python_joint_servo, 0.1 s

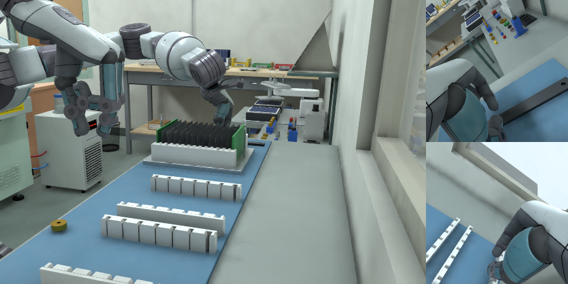R joints 149 78 -86 115 -101 87 -134, 669 -431 224, 0 0 -100, 98 -17 0, 2, tips 21 42 154, 24 74 155, 9 54 93. L joints 143 38 -109 94 75 -106 131, 817 265 33, 0 0 -100, -17 -98 0, 1, tips 24 -42 133, 27 -74 135, 9 -54 93. Torso joints 280. Base. Camera 885 -949 351, -8 96 -27, 100 9 2
right.servo_j([2.604, 1.358, -1.494, 2.014, -1.765, 1.519, -2.336])
right.gripper.move(0.002)
right.move_thumb(0.021, 0.042, 0.154)
right.move_index(0.024, 0.074, 0.155)
right.move_middle(0.009, 0.054, 0.093)
left.servo_j([2.493, 0.669, -1.905, 1.645, 1.312, -1.842, 2.291])
left.gripper.move(0.001)
left.move_thumb(0.024, -0.042, 0.133)
left.move_index(0.027, -0.074, 0.135)
left.move_middle(0.009, -0.054, 0.093)
torso.move(0.280)
base.move(0.000, 0.000, 0.000)

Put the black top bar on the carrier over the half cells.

right.move_index(0.024, 0.073, 0.155)
left.servo_j([2.489, 0.669, -1.909, 1.651, 1.300, -1.839, 2.291])
left.gripper.move(0.015)
left.move_thumb(0.024, -0.033, 0.133)
left.move_index(0.025, -0.084, 0.135)
left.move_middle(0.009, -0.055, 0.093)
